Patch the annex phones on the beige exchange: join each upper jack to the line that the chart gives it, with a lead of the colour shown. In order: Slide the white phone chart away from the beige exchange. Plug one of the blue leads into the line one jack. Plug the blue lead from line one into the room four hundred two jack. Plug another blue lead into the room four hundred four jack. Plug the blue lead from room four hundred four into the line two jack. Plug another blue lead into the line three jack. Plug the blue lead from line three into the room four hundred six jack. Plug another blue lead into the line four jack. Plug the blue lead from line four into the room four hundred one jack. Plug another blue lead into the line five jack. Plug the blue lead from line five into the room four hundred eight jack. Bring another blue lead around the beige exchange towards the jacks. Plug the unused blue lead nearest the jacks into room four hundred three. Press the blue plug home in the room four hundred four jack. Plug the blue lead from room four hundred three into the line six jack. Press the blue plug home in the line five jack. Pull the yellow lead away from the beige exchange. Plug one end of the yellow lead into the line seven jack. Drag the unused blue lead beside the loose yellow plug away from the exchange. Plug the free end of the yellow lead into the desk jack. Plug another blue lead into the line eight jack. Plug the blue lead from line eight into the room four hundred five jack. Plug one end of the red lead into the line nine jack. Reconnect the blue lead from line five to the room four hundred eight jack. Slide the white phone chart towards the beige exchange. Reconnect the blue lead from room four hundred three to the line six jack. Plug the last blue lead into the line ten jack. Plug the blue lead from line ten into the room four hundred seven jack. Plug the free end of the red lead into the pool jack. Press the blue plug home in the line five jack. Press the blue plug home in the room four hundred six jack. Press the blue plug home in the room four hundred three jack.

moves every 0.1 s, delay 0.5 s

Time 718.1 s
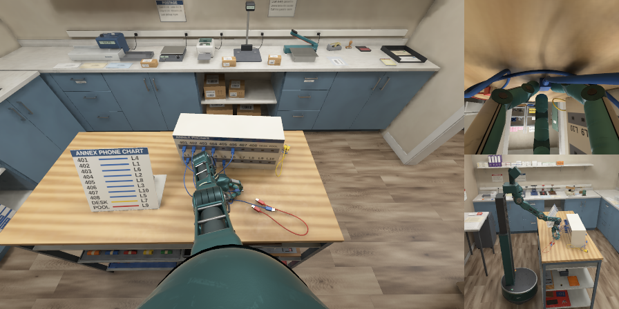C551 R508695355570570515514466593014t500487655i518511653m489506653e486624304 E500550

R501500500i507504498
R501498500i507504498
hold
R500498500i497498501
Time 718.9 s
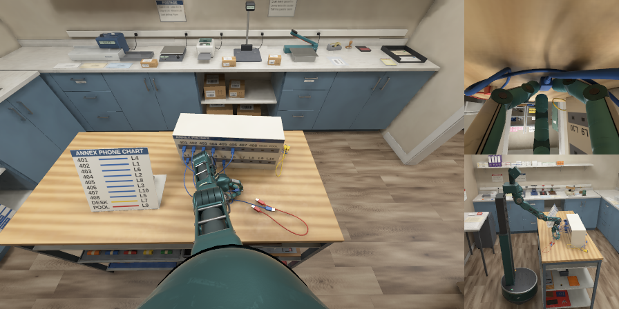C551 R508695355570570515514466593017t500488655i522513652m489506653e486624303 E500550

Ri493496498
Rt500496500i493496497
Rt500489498i495497496
Rt500489498i497498496
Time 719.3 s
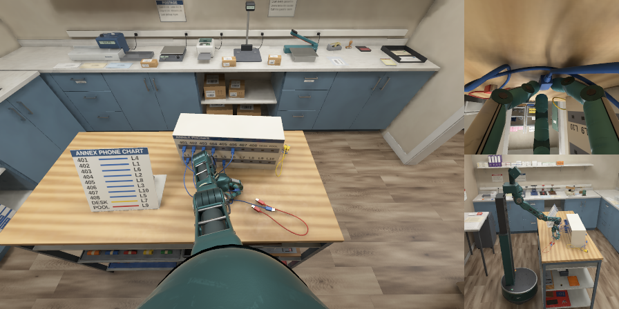C551 R508694355570570515514466593015t500488655i520511654m489506653e486625303 E500550

Rt500489497i501500497
Rt500494499i504502501
Rt500502500i505503503
Rt500507500
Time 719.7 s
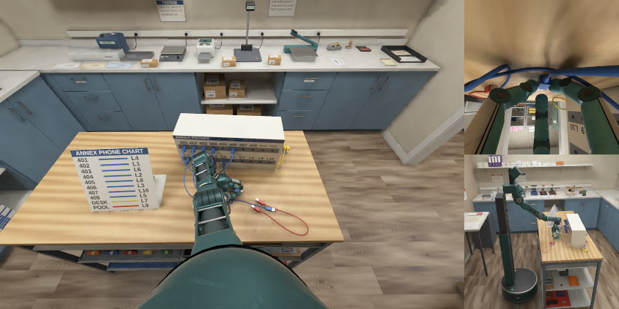C551 R508694355570570515514466593015t500483656i516509653m489506653e486625303 E500550

Rt500507500
hold
Rt500502499
hold
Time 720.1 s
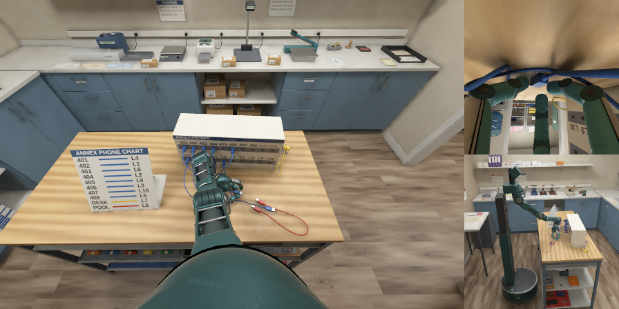C551 R508694355570570515514466593023t500471653i516509651m489506653e486625303 E500550

hold
hold
R500500499
R499500498501500500500
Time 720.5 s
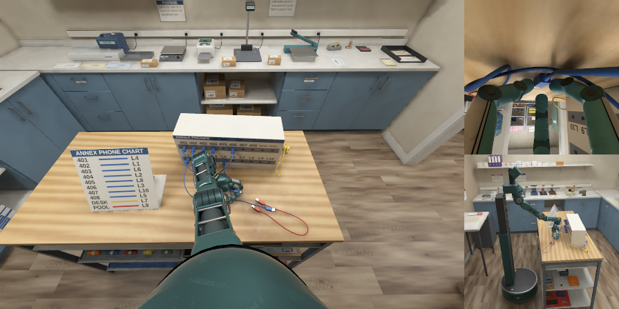C551 R508694355570570515514466593020t500479653i518510653m489506653e486625303 E500550

R498500498502501500500
R497500499503501501500
R497500500503500501500
R497501500503500501500
R498501501
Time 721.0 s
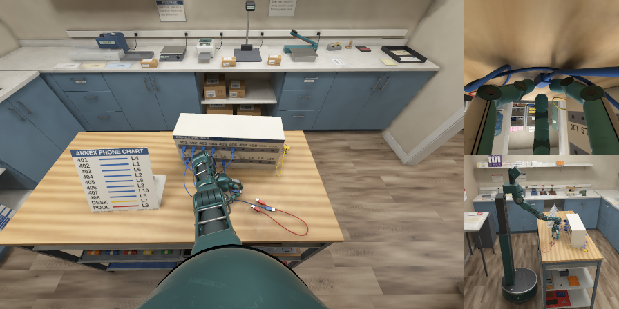C551 R508694355570570515514466593019t500480652i518510653m489506653e486625303 E500550

R498501502502500500500
hold
hold
hold
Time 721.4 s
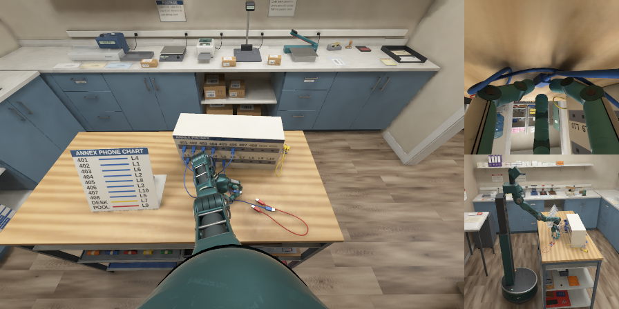C551 R507694354570570517515462591019t500480652i518511653m489506653e486628300 E500550

hold
R500501500
Re499490504
Re499483506
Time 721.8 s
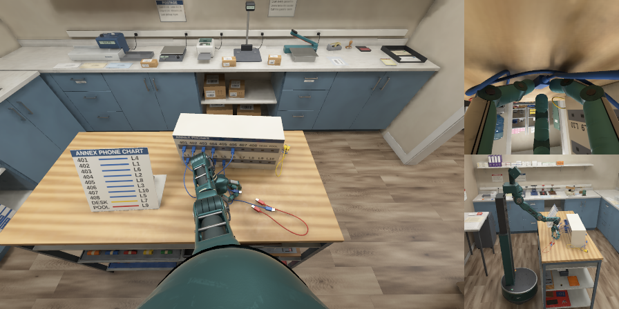C551 R506695355569570519515460590019t500480652i518511653m489506653e486629299 E500550

Re498480507
R500500500e499484506
hold
hold
hold
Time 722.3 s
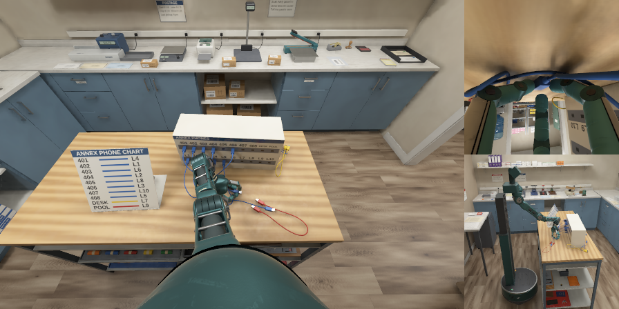C551 R506696355569570519515460590019t500480652i518511653m489506653e486629299 E500550

hold
Ri502501500
hold
hold
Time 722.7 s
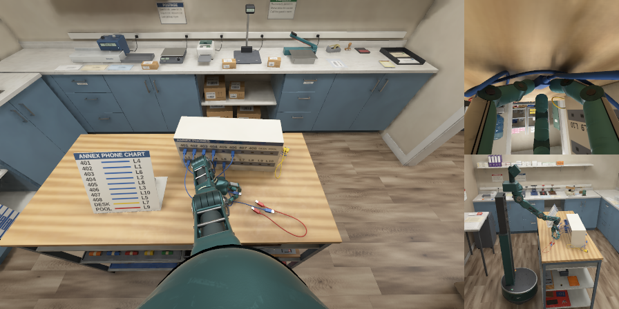C551 R506699355569569519515460590019t500480652i518511653m489506653e485626302 E500550

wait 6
R500500500500498500500
R500500499500495500500
R499500499500492500500
R499500499500490500500
R498500499499489499500
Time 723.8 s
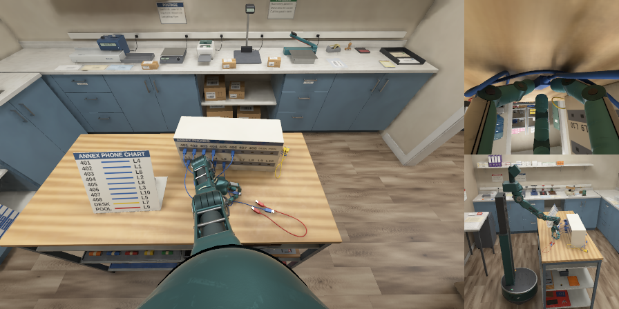C551 R506699355569570519515460590020t500480652i520511653m489506653e485626302 E500550

R498501498499490499500
R498500499500491499500
R499500499500493500500
R500500499500496500500
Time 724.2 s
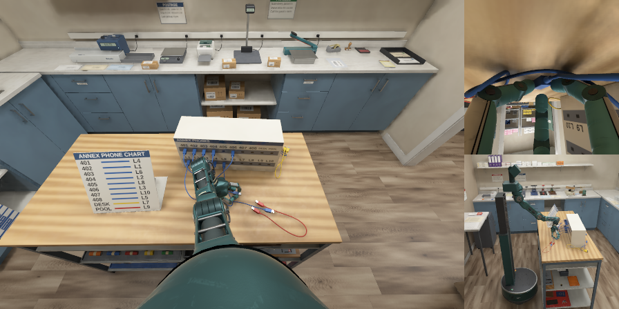C551 R506699355567570525508460591020t500480652i520512653m489506653e486630298 E500550

R500500499500498500500
hold
R500500500
hold
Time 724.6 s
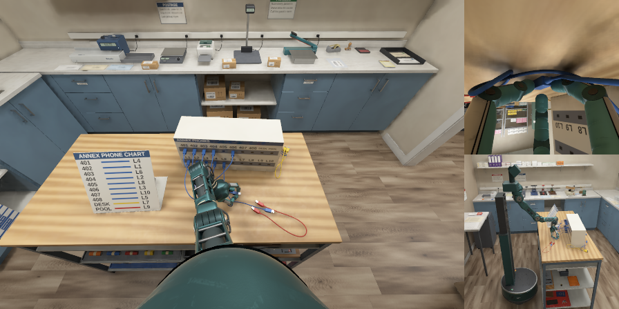C551 R505699355564570533495461592021t500480652i520512653m489506653e487635291 E500550

hold
R500501501498500499500
R500501501497500498500
R500501501497500498500
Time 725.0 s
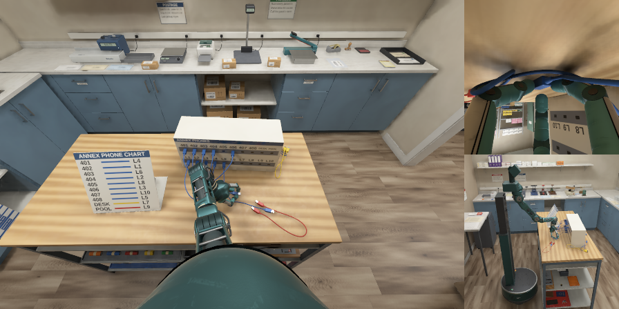C551 R505699354563570535493461592021t500480652i520512653m489506653e487637289 E500550

hold
Rt500501501
Ri501501500
Ri497498500
Ri494497500
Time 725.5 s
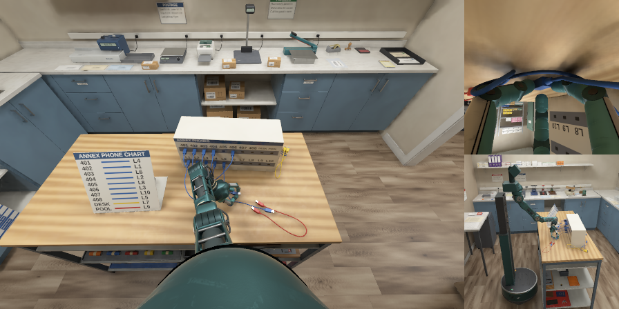C551 R505700355564569533492463593021t500480652i520512653m489506653e486635291 E500550

Rt500499499i492495500
Ri492495500
Rt500498499i494496499
Ri498499498
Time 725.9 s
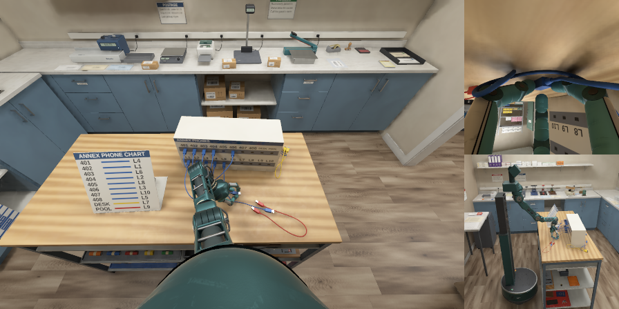C551 R505700355564569533492464593020t500481653i520512652m489506653e486634292 E500550

Ri503502498
Rt500501500i509505499
Rt500503501i509505499
Rt500504501i505503500
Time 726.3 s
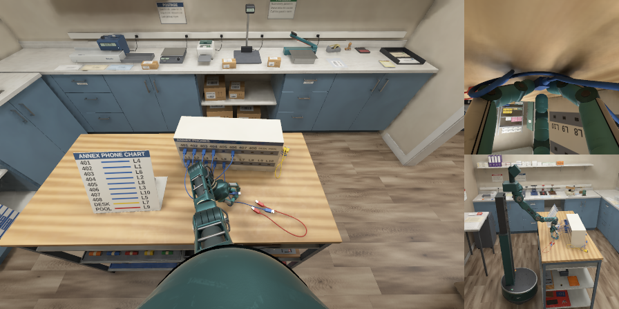C551 R505700355564569533492464593015t500480652i514508654m489506653e486634292 E500550

Ri499500501
Rt500501500i497498501
Rt500498500i495497501
Rt500496500i494496501
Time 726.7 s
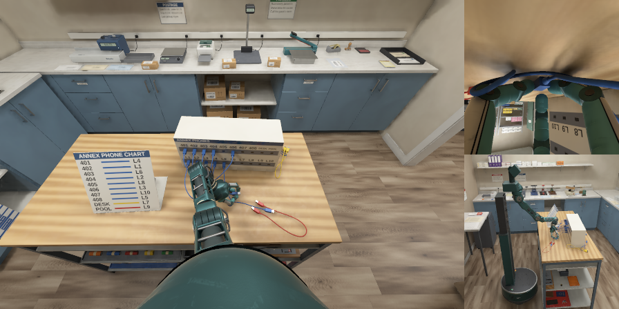C551 R505700355564569532492464593019t500480652i518510652m489506653e486634292 E500550

Rt500495500i493496501
Rt500495500i494497500
Rt500496500i497498498
Rt500498500i502501498
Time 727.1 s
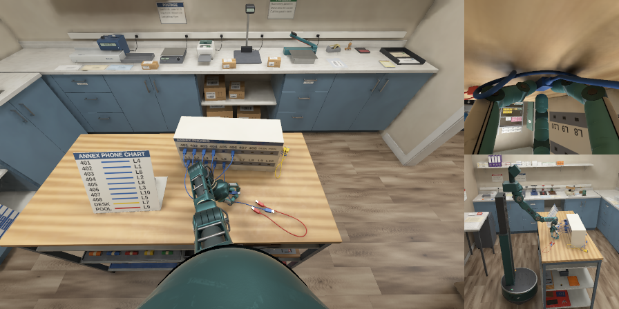C551 R505700355564569533492464593018t500482653i519511652m489506653e486634292 E500550

Rt500501501i509505499
Rt500503501i509505499
Rt500505501i505503500
Rt500505500i499500500
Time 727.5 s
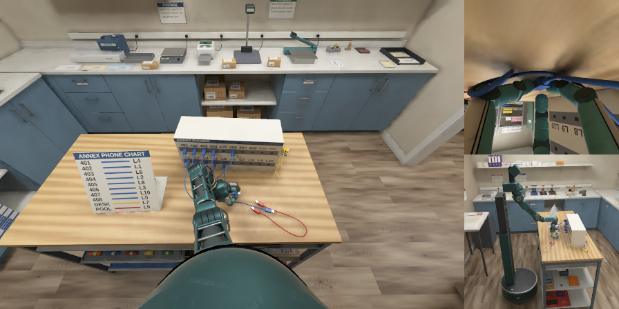C551 R505700355564569533492464593016t500478652i513508654m489506653e486634292 E500550

Ri497498501
Rt500499500i495497501
Rt500496500i493496501
Rt500493499i493496500
